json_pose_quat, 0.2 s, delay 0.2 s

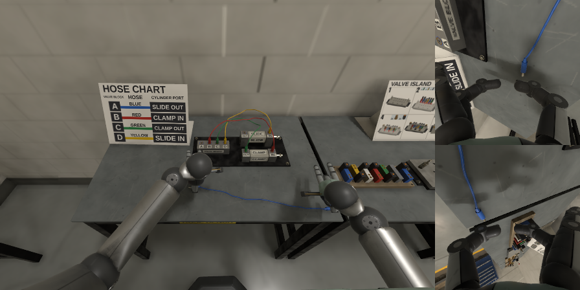R 444 -434 76, 43 -41 -80, 89 7 44, 20, tips 0 -20 129, 23 99 132, 0 18 131, -23 102 129. L 530 82 73, 40 17 -90, -91 -2 -41, 21, tips 0 20 129, 23 -102 129, 0 -18 130, -23 -102 129. Base. Camera 132 -4 721, 66 -2 -75, -3 -100 0
{"right": {"position": [0.444, -0.434, 0.076], "rotation": [0.314, 0.683, 0.660, 0.011], "gripper": 0.020, "thumb": [0.000, -0.020, 0.129], "index": [0.023, 0.099, 0.132], "middle": [0.000, 0.018, 0.131], "ring": [-0.023, 0.102, 0.129]}, "left": {"position": [0.530, 0.082, 0.073], "rotation": [0.207, -0.708, 0.669, -0.089], "gripper": 0.021, "thumb": [0.000, 0.020, 0.129], "index": [0.023, -0.102, 0.129], "middle": [0.000, -0.018, 0.130], "ring": [-0.023, -0.102, 0.129]}, "base": [0.000, 0.000, 0.000]}

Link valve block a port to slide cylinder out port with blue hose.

{"right": {"position": [0.423, -0.451, 0.052], "rotation": [0.266, 0.673, 0.684, -0.088], "thumb": [0.000, -0.019, 0.128], "index": [0.023, 0.102, 0.129], "ring": [-0.023, 0.103, 0.129]}, "left": {"position": [0.523, 0.083, 0.052], "rotation": [0.193, -0.723, 0.663, 0.023], "middle": [0.000, -0.018, 0.131], "ring": [-0.023, -0.102, 0.130]}}
